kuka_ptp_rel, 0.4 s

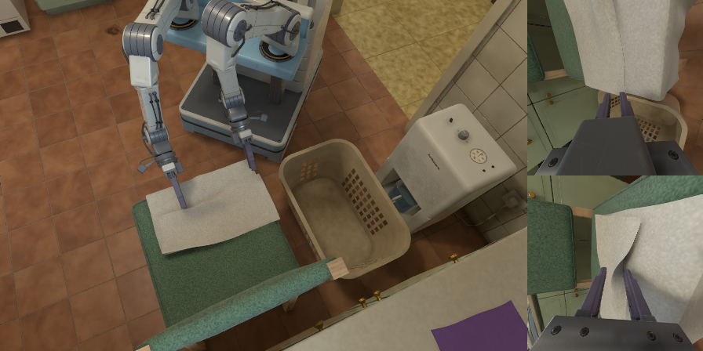R joints -15 70 94 -37 -48 -79, 857 76 527, 63 62 -47, -33 -33 -88, 32. L joints -14 49 140 -129 47 101, 646 238 541, 47 47 -75, -53 -53 -66, 16. Torso joints 429. Camera 1167 431 1606, -42 -12 -90, -36 93 4

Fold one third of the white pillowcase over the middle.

R: PTP_REL {A1 -0.58, A2 0.73, A3 -1.99, A4 -0.04, A5 1.12, A6 0.84}
